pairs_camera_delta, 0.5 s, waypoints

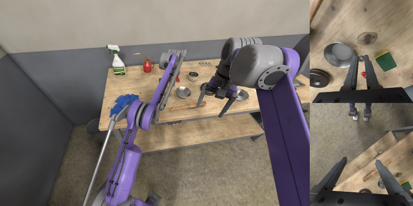R 224 26 497, 0 68 74, -81 -43 40, 80. L 126 -138 882, 9 52 85, -90 -32 29, 15. Camera 1558, 0 -68 -74

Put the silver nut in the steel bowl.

R: position x=+0 y=+0 z=+0 | L: position x=+85 y=+29 z=+6 rotation rx=+1.6 ry=-0.1 rz=-1.7 grip=-15
